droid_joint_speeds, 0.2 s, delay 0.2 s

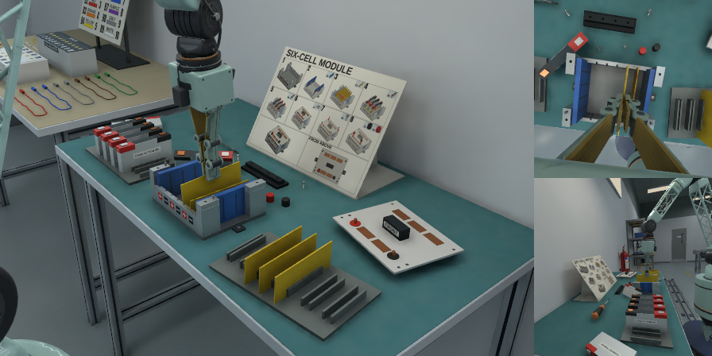R joints 66 20 121 -2 36 24, 276 -562 112, 0 -6 -100, -100 -4 0, 2. Torso joints 10. Camera -680 3 668, 71 -53 -46, -60 -80 0

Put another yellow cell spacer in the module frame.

[0.04, 0.06, -0.06, 0.09, 0.09, -0.07, 1.00, 0.000]
